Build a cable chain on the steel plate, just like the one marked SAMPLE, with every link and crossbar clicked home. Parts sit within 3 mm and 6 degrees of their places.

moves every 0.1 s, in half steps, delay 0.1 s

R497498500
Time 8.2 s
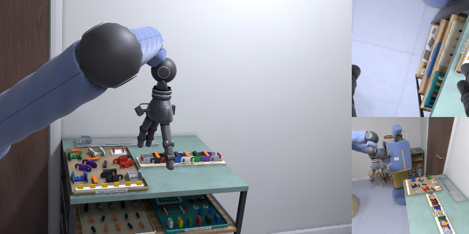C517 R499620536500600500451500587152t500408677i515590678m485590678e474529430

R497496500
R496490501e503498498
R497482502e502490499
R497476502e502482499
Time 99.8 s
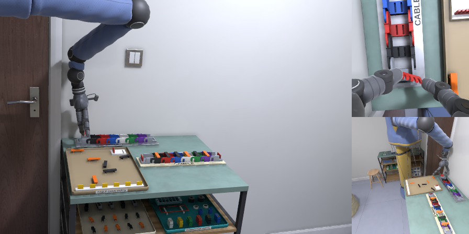C517 R409661692518598507526502403079t500477675i515627655m485529680e464516631

R473516508503458500500e498502501
R481526505503474500500e500514500
R489530498501488502500
R496522498
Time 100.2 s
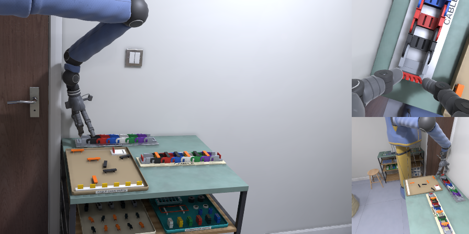C517 R403664695516598514556503417079t500477675i515627655m485529680e462516633

R499512498500500500500
hold
hold
hold
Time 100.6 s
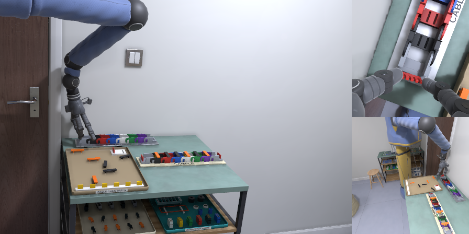C517 R403667694515598514558503418079t500477675i515627655m485529680e462519633

hold
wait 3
R498502504492502506500
R499506506484502509500
R496506505486500508500
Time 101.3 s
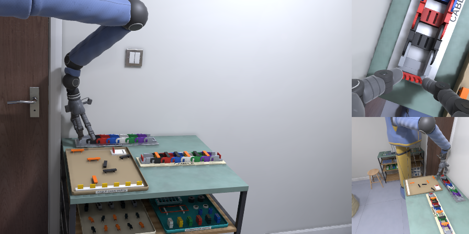C517 R403668695514598512557502418079t500477675i515627655m485529680e462519633

R493504500
R497500500
R500498500
R499498498
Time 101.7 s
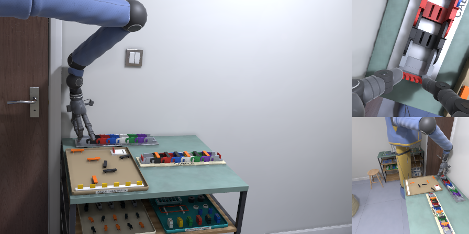C517 R402669695510599506557499418079t500477675i515627655m485529680e461520634

R493500498
R497500500
R501500502
R499500498
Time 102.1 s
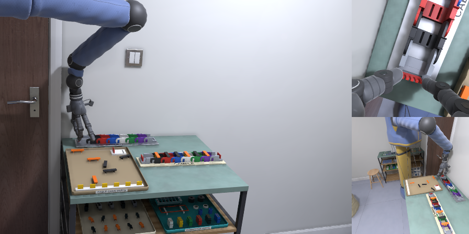C517 R402670695510599506557499418079t500477675i515627655m485529680e461520634

R493500498
hold
R499500498
hold
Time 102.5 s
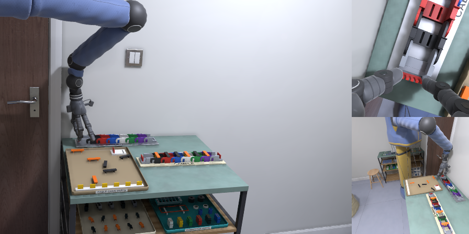C517 R402670695510599506557499418079t500477675i515627655m485529680e461521634

hold
hold
R499498498
R499494498
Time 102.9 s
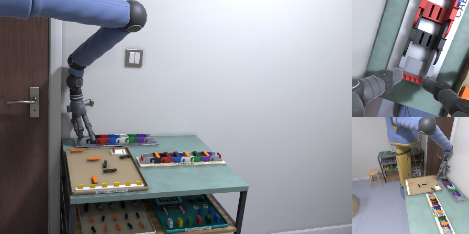C517 R403670695510599506557499418079t500477675i515627655m485529680e461520634

R499490498
R500488500
R498488501
R498490501
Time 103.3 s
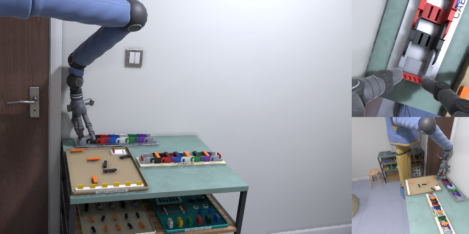C517 R403669695510599506557499418079t500477675i515627655m485529680e461520633

hold
R497496500
hold
hold
R497500500500502497500
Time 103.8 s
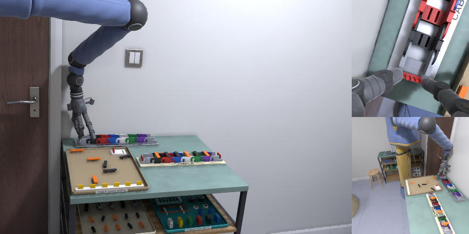C517 R403668695510599506557499418079t500477675i515627655m485529680e462519633

R496504501501502494500
R492506499501500494500
R492504499
R497500500
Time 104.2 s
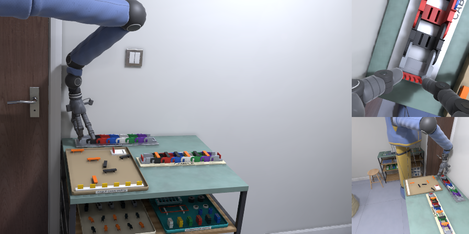C517 R402669695513599506557498418079t500477675i515627655m485529680e460520635

R503498500
R499498498
R493498498
R494500499
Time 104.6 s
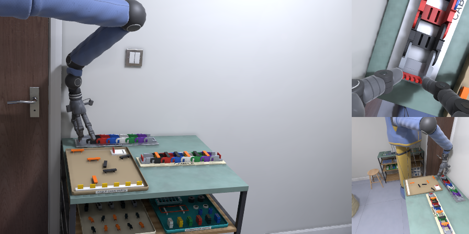C517 R403669695513599507557498418079t500477675i515627655m485529680e460520635

R500500500
R497500500
R493500498
hold
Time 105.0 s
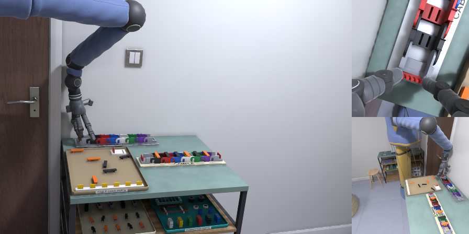C517 R402670695513599507557498418079t500477675i515627655m485529680e460520635

R499498498
R500496500
hold
hold
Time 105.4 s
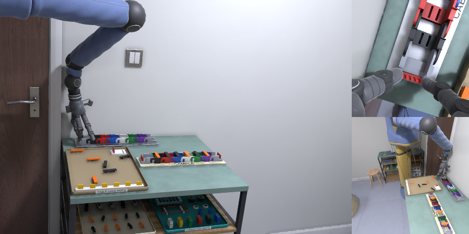C517 R402670695513599507557498418079t500477675i515627655m485529680e460521635

hold
R499498496
R501500494499502498500
R500502497493502498500
R498504501488500497500
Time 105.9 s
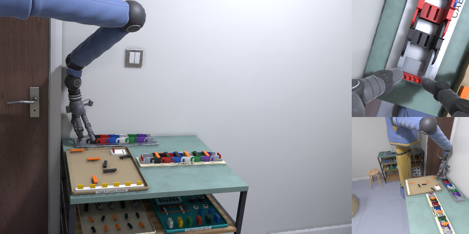C517 R403670695514599506556497417079t500477675i515627655m485529680e460521635

R496504505485500497500
R498506507484500499500
R497498500500500500500t500497502m500494498
Rt500496503m500491497
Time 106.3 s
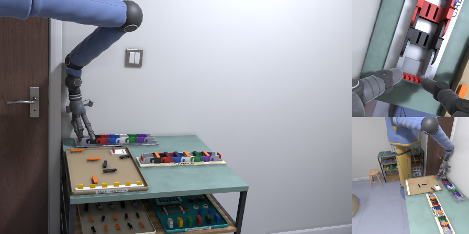C517 R403671695514599500556492417079t500476675i515627655m485529680e457521639

Rt500496503m500489497
Rt500501501m500488496
Rt500507498m500489496
Rt500495499m500500498
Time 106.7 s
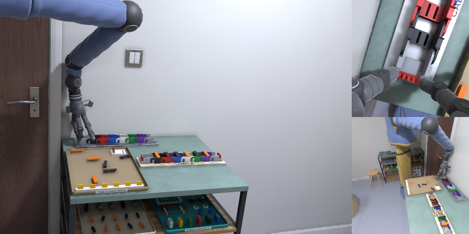C517 R403671695514599500556492417083t500469679i515627655m485524678e457521639

Rt500489499m500507499
Rt500488499m500508499
Rt500487499m500510501
Rt500497499m500506501
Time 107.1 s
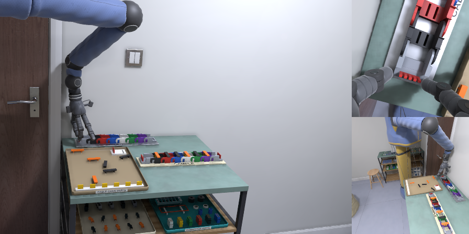C517 R403671695514599500556492417097t500459678i515627655m485530676e457521639

Rt500503499m500502501
Rt500506500m500499501
Rt500505500
Rt500504499
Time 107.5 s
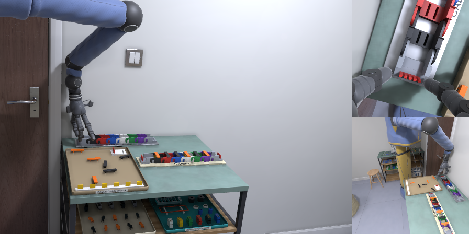C517 R403671695514599500556492417098t500460677i515627655m485533678e457521639

Rt500503499
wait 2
R498492501t500499501
R498488501
R497480502
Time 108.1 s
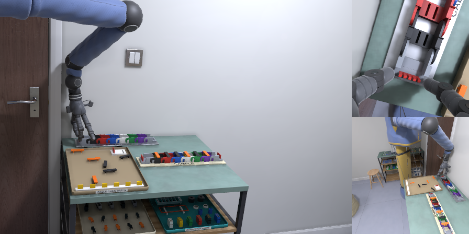C517 R403671694514599500556492418094t500463676i515627655m485533678e457521639

R495476504
R494474499
R496470495
R503462480
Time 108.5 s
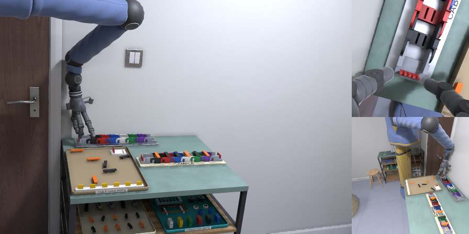C517 R403666695514599500556492418095t500462677i515627655m485533678e457519638

R507456470
R510464467
R506480475
R502490486
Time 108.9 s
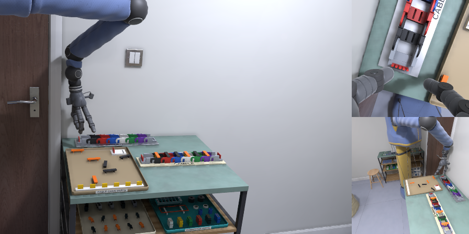C517 R404659689514599501556492417095t500462677i515627655m485533678e461513634

hold
hold
hold
hold
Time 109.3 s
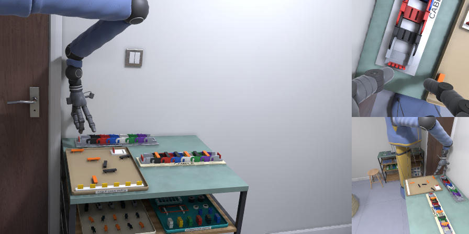C517 R405659688514599500556492417095t500462677i515627655m485533678e462513633

R499498498
R500498497
R500498497
hold
hold
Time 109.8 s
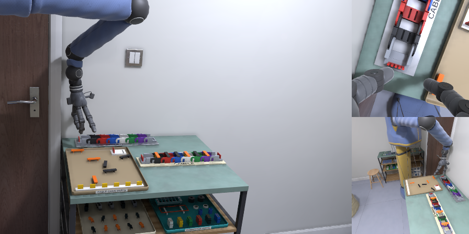C517 R405659688514599500556492417095t500462677i515627655m485533678e463513632

R497498500t500484500i500478515m500520500
Rt500475500i500440522m500528500
Rt500471500i500448519m500530500
Rt500473499i500477506m500524499
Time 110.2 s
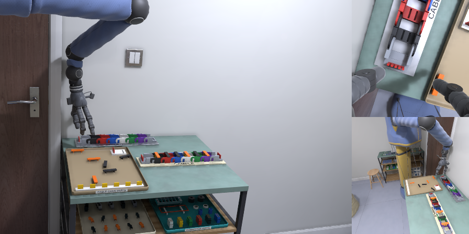C517 R405659688514599500556492417104t500443677i515587675m485554679e463513632

Rt500475499i500509501m500526499
Rt500481500i500513501m500521500
Rt500488501
Rt500494500i500505500
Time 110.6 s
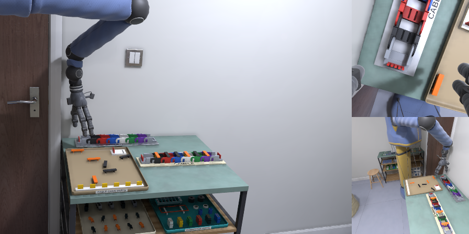C517 R405659688514599500556492417150t500413677i515587678m485585678e463513632

Rt500497500m500505500
Rt500502500i500497500m500497500
R500496497500506500500t500511500i500488500m500489500
R505496496500516500500i500488500
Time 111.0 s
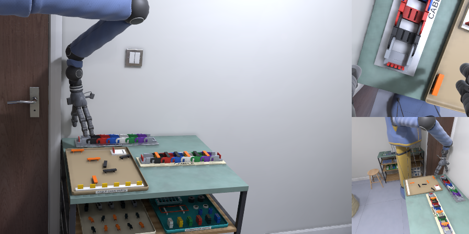C517 R405659688514599500556492417152t500411677i515586678m485585679e463513632

R511496494498530501500t500510499i500489499m500490499
R517496492500546503500t500507499i500489499m500490499e511510484
R523496490500560503500t500506500i500489500m500489500e517510477
R527496489501572504500t500506500i500488500m500488500
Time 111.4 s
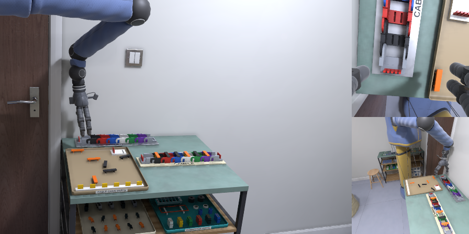C517 R408658687512599496532492406123t500425677i515570678m485570678e464514630

R530498490501578504500t500507500i500487500m500488500
R534500489501578504500t500508500i500488500m500488500
R532498489501578504500t500508499i500488500m500488500
R530498487501578504500t500509499i500495500m500495500e530520450
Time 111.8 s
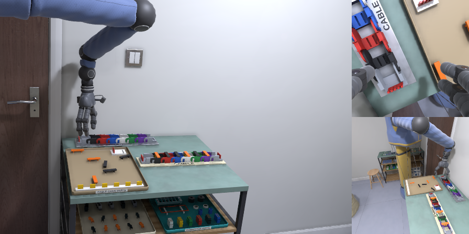C517 R415658684506600492477493403100t500433677i515555678m485556678e470518622

R530498487502578503500t500509500i500495500m500495500
R530496487504578502500t500510500i500496500m500496500
R531498484504578502500t500510500
R532498486505578504500t500501500i500497500m500497500
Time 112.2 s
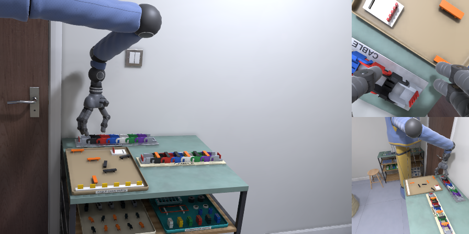C517 R422658682498600493428494431081t500445676i515549678m485549678e476522611

R533498487504578502500t500510499i500490499m500489499e527518437
R532498486504578502500t500502500i500499500m500499500e524516439
R530498487506578501500t500512499i500494499m500494499e523518437
R529500485504580499500t500499501i500505501m500505501e519520443
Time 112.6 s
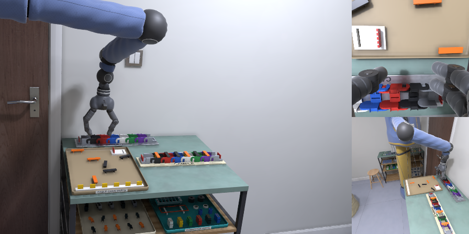C517 R429659679494600498402494481069t500452676i515543678m485543678e482526598

R527500487504580499500m500504500e516520448
R529498488506578498500e514518449
R529498485505578496500t500498500m500502500e514516449
R528496484505578496500e510514457
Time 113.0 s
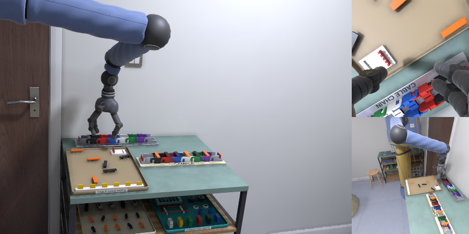C517 R436659677496600505407494537073t500452677i515547678m485547678e485530586

R526496485505578496500e508514464
R529496485502578496500e505512474
R529502485502578496500e503514480
R529506488502578496500e500514487
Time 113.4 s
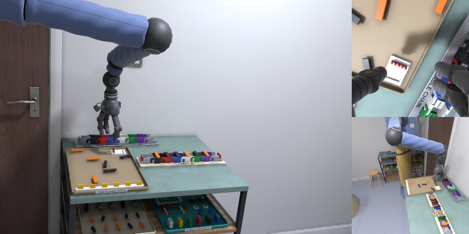C517 R443659674502600507442495582074t500451677i515547678m485547678e487532579

R523518487501570494500
R518530491501558494500
R510530493500540497500
R506516495500524497500
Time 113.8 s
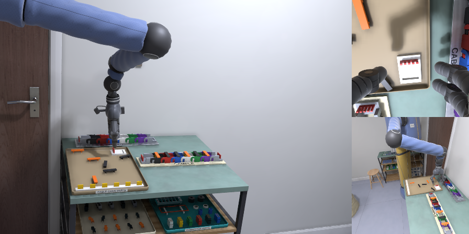C517 R448664672508600506486495599074t500451677i515547678m485547678e486536578

R502504496500512497500
hold
hold
hold
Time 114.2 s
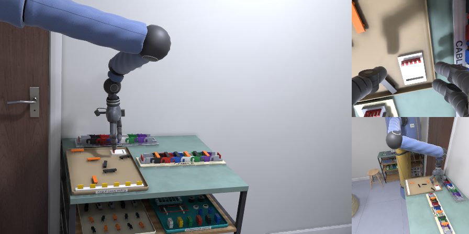C517 R449666671509599505494495600074t500451677i515547678m485547678e486538578

R497496500500500500500
Rt500509500i500491500m500511500
Rt500517500i500485500m500520500
Rm500519500
Rm500523497
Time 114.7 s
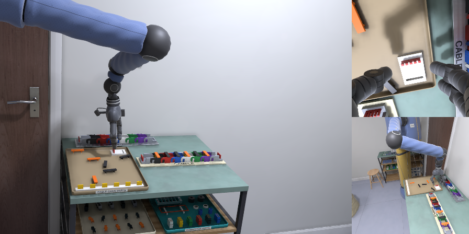C517 R449665671509599505494495600064t500463677i515537679m485561679e486538578

Rm500523495
Rm500523494
Rm500520494
Rm500515495
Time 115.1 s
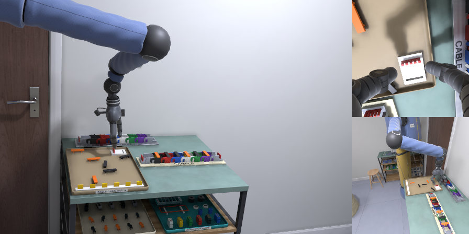C517 R449665671509599505494495600071t500468677i515533679m485589673e486538578

Rm500512496
Rm500510497
Rm500509497
Rm500509496
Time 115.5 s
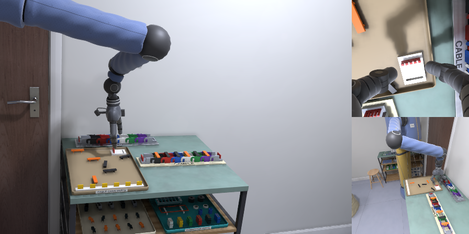C517 R449665671509599505494495600079t500468677i515533679m485605668e486538578

Rm500509495
Rm500509495
Rm500508496
Rm500507496
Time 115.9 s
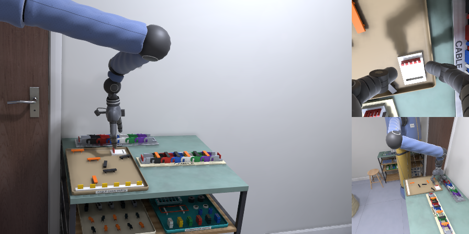C517 R449665671509599505494495600084t500468677i515533679m485617662e486538578

R497496500m500507494
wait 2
Rm500504496
hold
R496500501
R497508502
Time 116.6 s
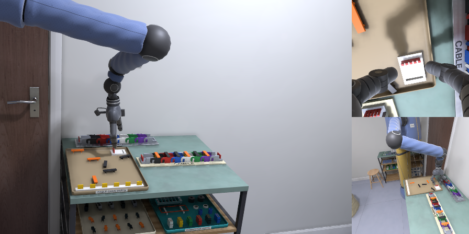C517 R449665671509599505494495600087t500468677i515533679m485623659e486538578

R498518504m500505496
R500528503
R497530500
R496524498m500501500
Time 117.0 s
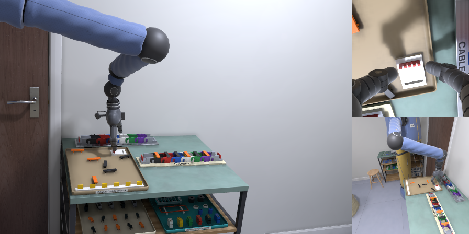C517 R449670672509599505494496600089t500468677i515533679m485626656e485540579

R496512498
R497504500
Rm500500499
hold
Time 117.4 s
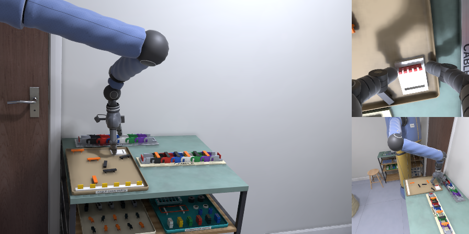C517 R449673672509599505494496600088t500468677i515533679m485625656e485542579

Rm500503497
Rt500504500i500491500
R497496500
Ri500492500
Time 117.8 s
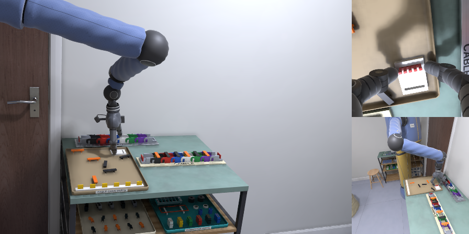C517 R449673672509599505494495600084t500470677i515528679m485625657e485542579

Rt500503499i500493499
Rt500506498i500490498
Rt500508497i500488497
Rt500510496i500486496
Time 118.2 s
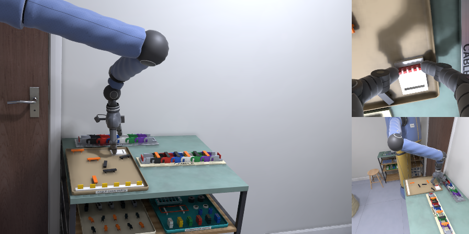C517 R449673672509599505494495600082t500471677i515525679m485626656e485542579

Rt500511496
Rt500512496
hold
hold
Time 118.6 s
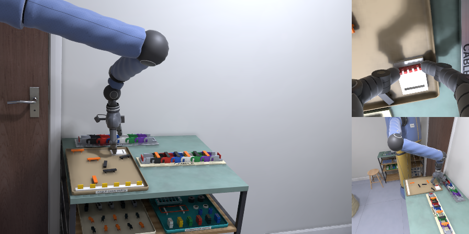C517 R449673672509599505494495600080t500473676i515526679m485626656e485542579

R497492500
R497488500
R499482498e503488500
R499480498
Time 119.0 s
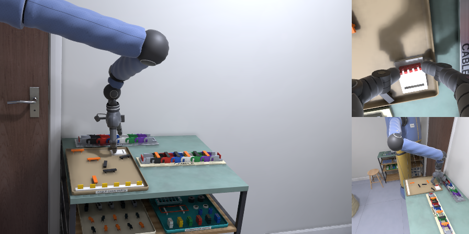C517 R449672672509599505494495600080t500473676i515526679m485626656e485542579

R499472498
R497466500
R500454503500496500500
R503450508499488498500
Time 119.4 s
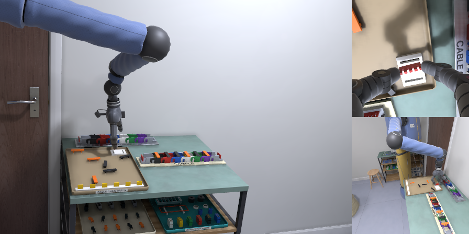C517 R449666672509599505494495600080t500473676i515526679m485626656e486539578

R511462517499472498500
R518480527499458498500e500482510
R527492535498442497500e500482513
R532496541499428496500e499480516
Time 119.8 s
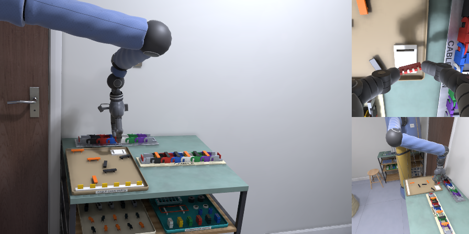C517 R452660676509599507470496595080t500473676i515526679m485626656e486534579

R533498543499422496500
R532496546501420494500
R531496544502420496500
R534494545502420496500e498484514
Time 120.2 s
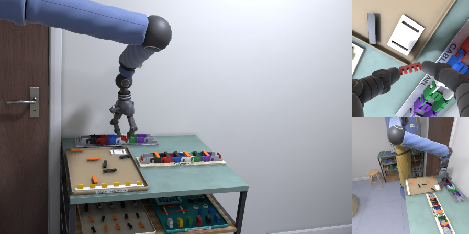C517 R460661686507599511423498564080t500473676i515526679m485626656e486530583

R536496543503420498500e498482514
R536498543503420498500e496484521
R534496545505420496500e493484528
R532494546505420496500
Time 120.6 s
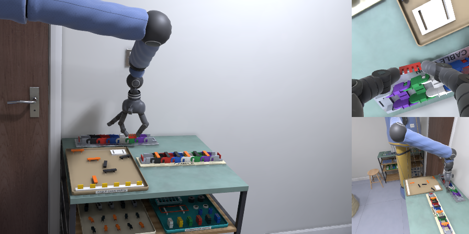C517 R467661695501599514401499511080t500473676i515526679m485626656e485526587

R537494545506420498500
R536496548506420498500
R537498545504420499500e480488556
R534496547504420499500e474486568
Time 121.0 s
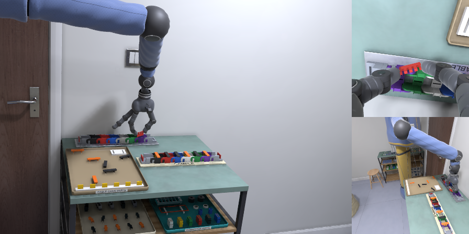C517 R475660705492598516411501454080t500473676i515526679m485626656e483523594

R534496547504420499500e467488575
R532496549506420501500e459490584
R534496547506420501500e450494593
R535496546506422501500
